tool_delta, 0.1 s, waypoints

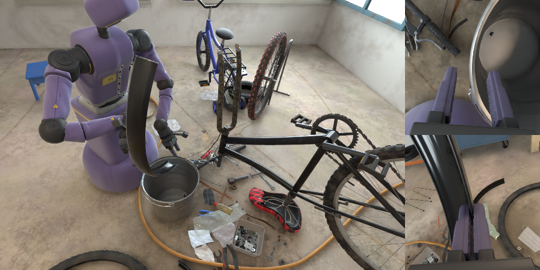R -195 560 467, 33 18 -93, -94 15 -31, 3. L -106 865 797, 39 91 -11, -28 1 -96, 32. Camera 1158, 2 68 73, 100 -3 0

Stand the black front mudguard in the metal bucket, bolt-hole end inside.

R500500500501500500498 L500501522500502500503
